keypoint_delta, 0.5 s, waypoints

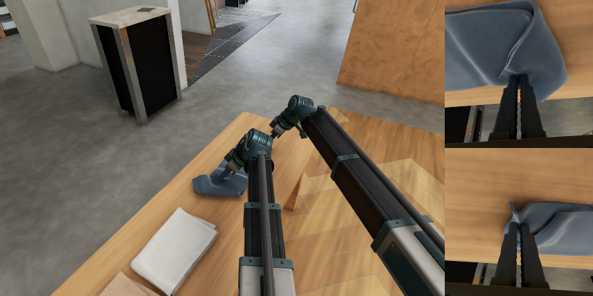R 164 673 842, -39 89 23, -53 -1 -85, 5. L -14 664 654, -44 85 28, -53 0 -85, 4. Camera 1158, -1 63 77, 100 2 0

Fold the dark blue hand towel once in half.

R500488500503500504498499496 L500488500498499497502499505
